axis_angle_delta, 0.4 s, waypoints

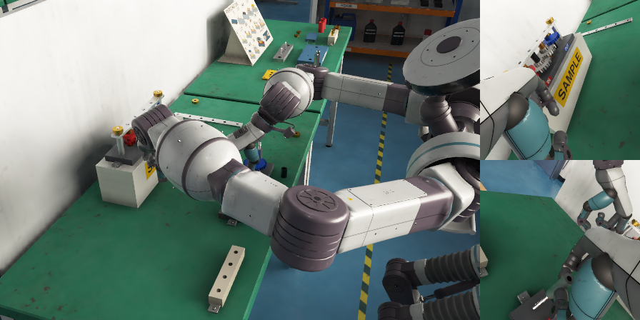R 655 224 130, 5 5 -100, 83 55 7, 5, tips 24 38 133, 27 71 135, 9 56 79. L 848 298 154, 5 -4 -100, -70 71 -7, 16, tips 24 -33 133, 26 -84 135, 9 -54 93. Base. Camera 265 1194 877, 30 -78 -55, -93 -36 0

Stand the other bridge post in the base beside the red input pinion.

right position: 0.0 0.0 -5.0; gripper: 0.0; thumb: 0.1 0.6 -0.2; index: 0.1 -0.5 -0.2; middle: 0.0 0.0 0.0
left position: 0.0 0.0 0.0; thumb: 0.0 0.0 0.0; index: 0.0 0.0 0.0; middle: 0.0 0.1 -0.1
base: 0.0 0.0 0.0
